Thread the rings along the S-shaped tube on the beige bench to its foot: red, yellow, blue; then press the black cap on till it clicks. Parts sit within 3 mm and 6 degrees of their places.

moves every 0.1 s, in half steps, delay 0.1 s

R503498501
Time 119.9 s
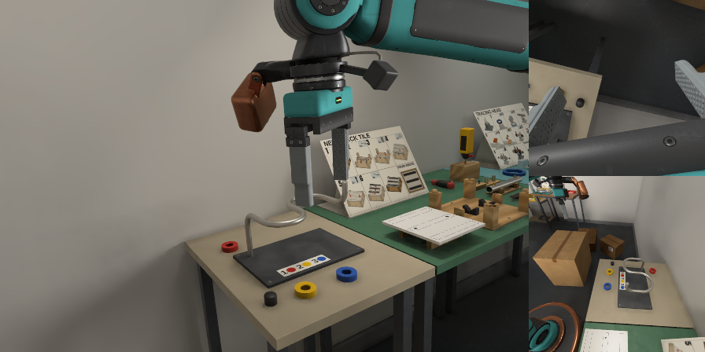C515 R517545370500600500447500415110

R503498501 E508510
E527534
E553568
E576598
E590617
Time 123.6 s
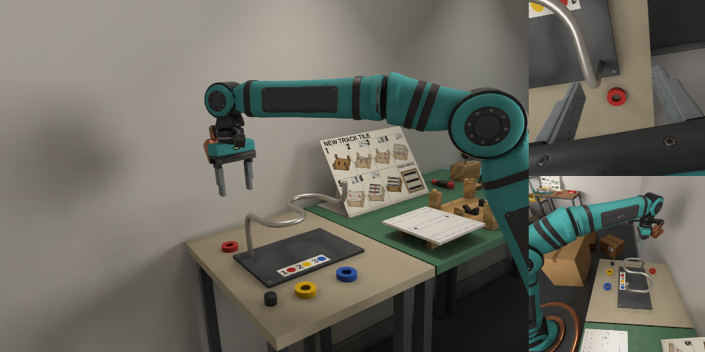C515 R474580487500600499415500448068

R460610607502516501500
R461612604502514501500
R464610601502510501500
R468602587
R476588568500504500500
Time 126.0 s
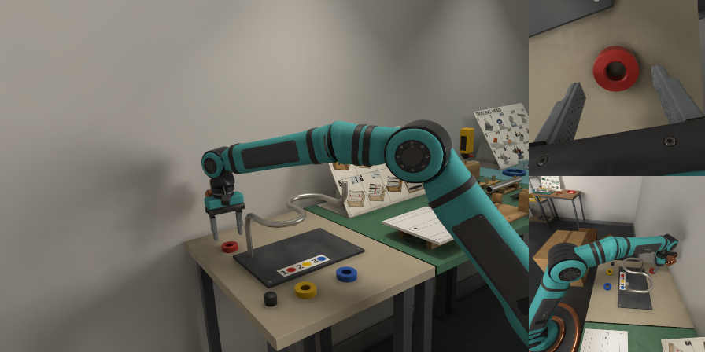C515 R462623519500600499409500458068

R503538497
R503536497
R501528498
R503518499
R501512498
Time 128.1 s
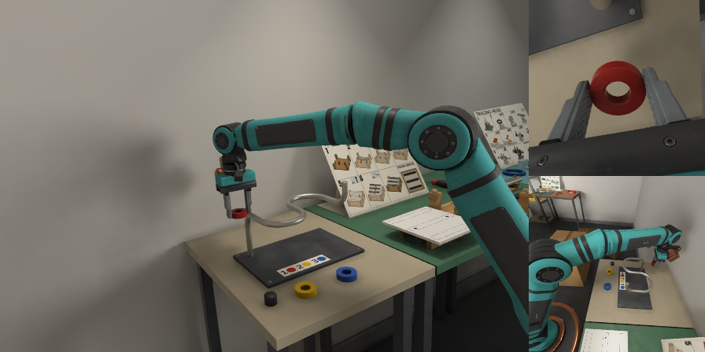C515 R478595515500600500410500456051

R603378474500496500500
R620392470500496500500
R636416465500494500500
R646438464
R654464463501496498500
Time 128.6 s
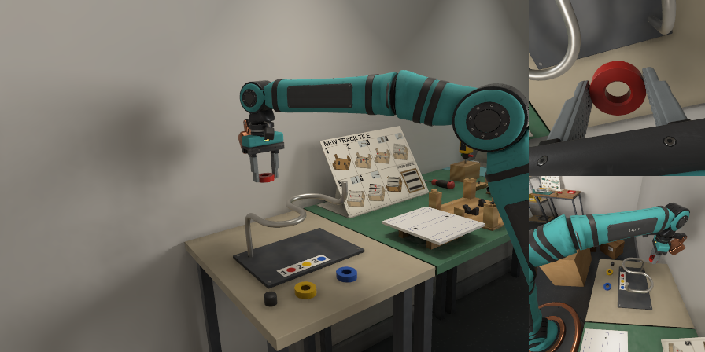C515 R505573509499600500412500453051

R658480462501496498500
R657492461
R649496465498496499500
R627498469
R600500476
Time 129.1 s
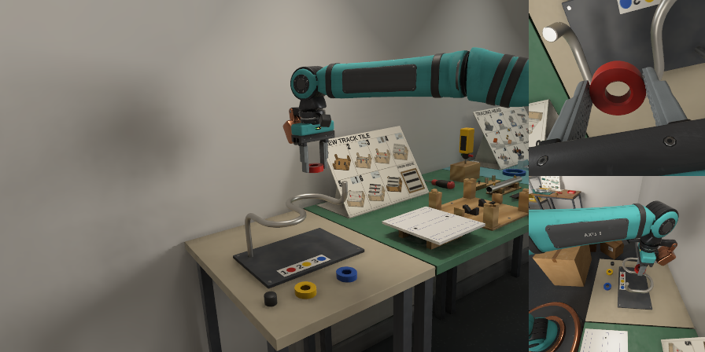C515 R536571501500600500413500451051

R571506480
R549512486
R528516491
R515516494
R506512497
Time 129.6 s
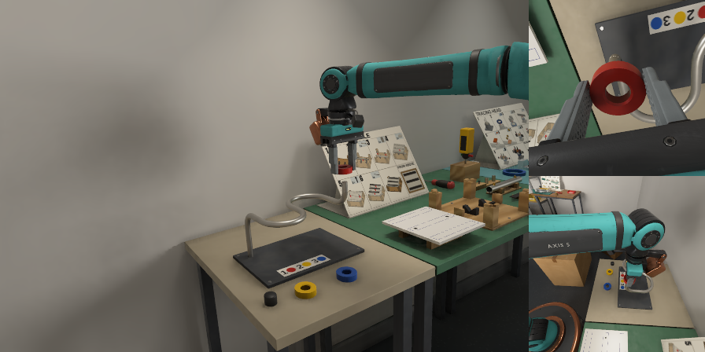C515 R549574498500600500413500451051

R504508498
hold
hold
hold
R501508498502500501500
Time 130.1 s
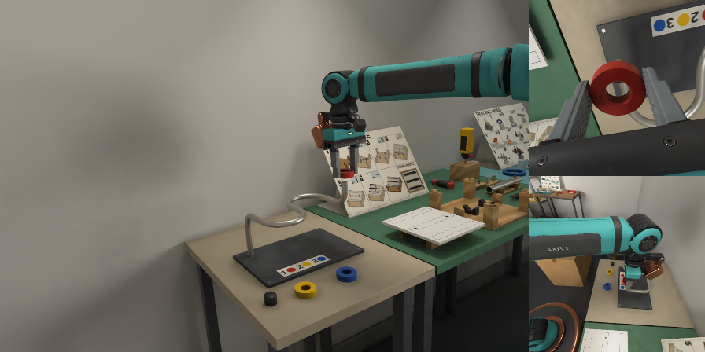C515 R549575498500600500413500451051

R502520497
R502528497
R502530497
R501530498
R501532498
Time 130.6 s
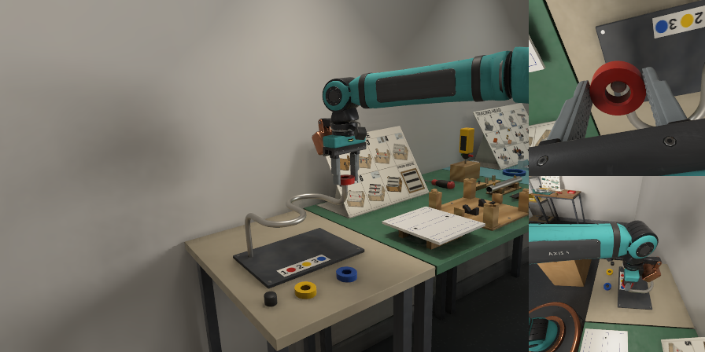C515 R549581498500600500413500451051

R501534498
R501536498
R500540500
R497542505
R493542512
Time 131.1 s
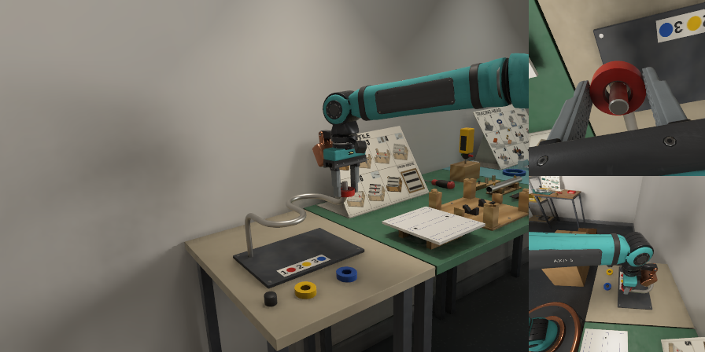C515 R549590498500600500413500451051

R489540519
R486534529
R482526536
R478516543
R473508547
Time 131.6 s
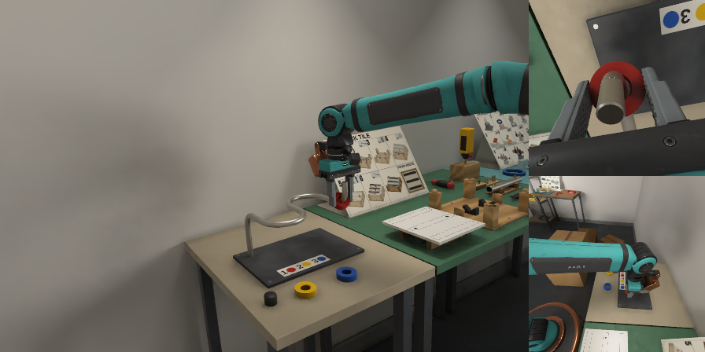C515 R546597505500600500413500451050

R470502552
R469496554500498500500
R469496554500490500500
R471496550502476501500
R467496548502442501500
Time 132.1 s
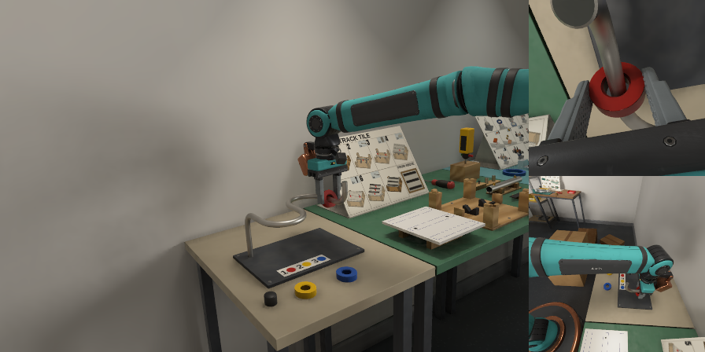C515 R539598517500600500416500445050

R463494545502410501500
R454494538500388500500
R449494530500378500500
R442494520500374500500
R437494509500374500500
